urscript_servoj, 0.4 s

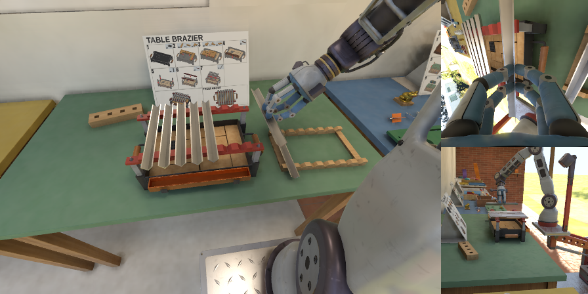R joints 26 14 123 41 71 41, 688 -14 189, 1 70 -72, -1 -72 -70, 0, tips 18 -6 147, 18 7 147, -18 7 146, -18 -6 146. Torso joints 355. Base. Camera 308 179 503, 65 -9 -76, -14 -99 0
servoj([0.4559, 0.2486, 2.1404, 0.7238, 1.2458, 0.7084])
rq_move(255)
set_thumb([0.018, -0.006, 0.147])
set_index([0.018, 0.007, 0.147])
set_middle([-0.018, 0.007, 0.146])
set_ring([-0.018, -0.006, 0.146])
set_torso([0.355])
set_base([0.000, 0.000, 0.0000])

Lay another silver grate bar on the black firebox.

servoj([0.3267, 0.2054, 2.2045, 0.8057, 1.1807, 0.7528])
set_thumb([0.018, 0.008, 0.140])
set_index([0.018, -0.014, 0.136])
set_middle([-0.018, -0.011, 0.136])
set_ring([-0.018, 0.011, 0.137])
set_base([0.000, 0.000, -0.0001])
